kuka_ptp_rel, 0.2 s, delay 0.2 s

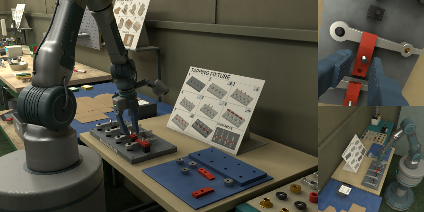R joints -22 22 133 -13 18 129, 424 138 69, 14 -2 -99, 98 -10 14, 29. Torso joints 225. Base. Camera -344 -984 560, 60 75 -28, 78 -63 -3

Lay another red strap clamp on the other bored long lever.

PTP_REL {A1 6.90, A2 -1.91, A3 2.96, A4 6.55, A5 -1.73, A6 -21.98}
GRIP(32.7)
